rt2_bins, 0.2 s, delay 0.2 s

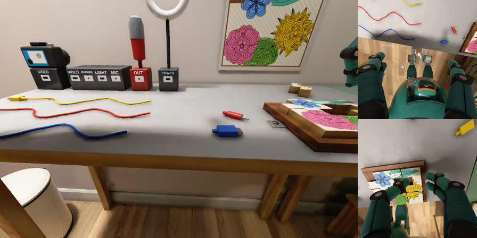R 428 -375 857, 0 0 -100, -20 -98 0, 32, tips 0 -25 146, 12 24 147, -12 24 147. L 368 49 1020, 0 0 -100, 0 -100 0, 126, tips 0 75 145, 12 -74 147, -12 -74 147. Base. Camera 183 -6 909, 89 -6 -45, -7 -100 0

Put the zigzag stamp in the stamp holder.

0 151 125 128 129 129 104 164 128 126 128 128 130 128 128 130 128 128 128 128 128 128 128 0 128 128 128 128 128 128 128 128 128 128 128 128
